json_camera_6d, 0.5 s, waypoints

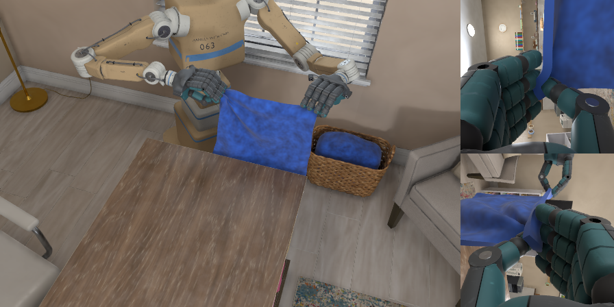R -51 -231 1707, 94 33 -11, 14 -65 -75, 0, tips 0 -14 180, 43 8 183, 14 8 183, -14 8 183, -43 8 183. L 314 -167 1626, -60 62 -50, 3 64 76, 0, tips 0 17 180, 43 -4 183, 14 -4 183, -14 -4 183, -43 -4 183. Camera 2145, 0 -68 -73
{"right": {"position": [-0.051, -0.231, 1.707], "rotation": [0.316, -0.684, 0.657, 0.142, -0.651, -0.746], "gripper": 0.000, "thumb": [0.000, -0.014, 0.180], "index": [0.043, 0.008, 0.183], "middle": [0.014, 0.008, 0.183], "ring": [-0.014, 0.008, 0.183], "little": [-0.043, 0.008, 0.183]}, "left": {"position": [0.314, -0.167, 1.626], "rotation": [-0.800, -0.441, 0.407, 0.034, 0.645, 0.764], "gripper": 0.000, "thumb": [0.000, 0.017, 0.180], "index": [0.043, -0.004, 0.183], "middle": [0.014, -0.004, 0.183], "ring": [-0.014, -0.004, 0.183], "little": [-0.043, -0.004, 0.183]}}

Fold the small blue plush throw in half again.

{"right": {"position": [-0.052, -0.232, 1.707], "rotation": [0.313, -0.687, 0.656, 0.141, -0.650, -0.747], "gripper": 0.000, "thumb": [0.000, 0.011, 0.167], "index": [0.043, -0.002, 0.179], "middle": [0.014, -0.001, 0.179], "ring": [-0.014, -0.002, 0.179], "little": [-0.043, -0.002, 0.179]}, "left": {"position": [0.314, -0.167, 1.626], "rotation": [-0.800, -0.440, 0.408, 0.034, 0.645, 0.764], "gripper": 0.000, "thumb": [0.000, -0.006, 0.168], "index": [0.043, 0.006, 0.178], "middle": [0.014, 0.006, 0.178], "ring": [-0.014, 0.006, 0.178], "little": [-0.043, 0.006, 0.178]}}
